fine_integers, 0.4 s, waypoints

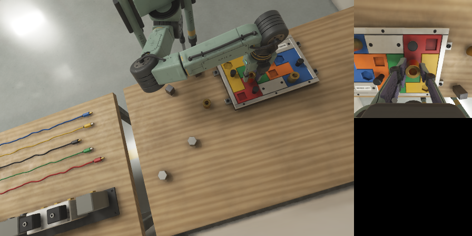R 603 191 74, 0 0 -100, -11 -99 0, 31. Base. Camera 875 -111 769, -33 -3 -94, 38 91 -16
60323,19100,7422,31362,-1664,-3,3116,0,0,0

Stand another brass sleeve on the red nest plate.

60341,19108,6884,31359,-1659,-28,32,3,-1,0
